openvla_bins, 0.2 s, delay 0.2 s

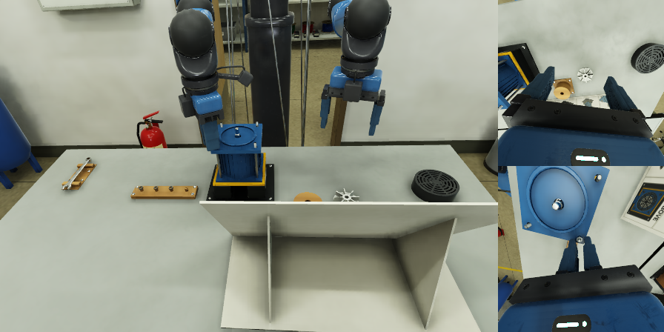R -83 -54 641, 6 78 63, 39 56 -73, 15. L 223 -94 661, 6 78 63, 92 20 -33, 94. Camera 525, -6 -78 -63

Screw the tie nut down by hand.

128 128 128 128 127 127 41 128 128 128 128 128 128 255
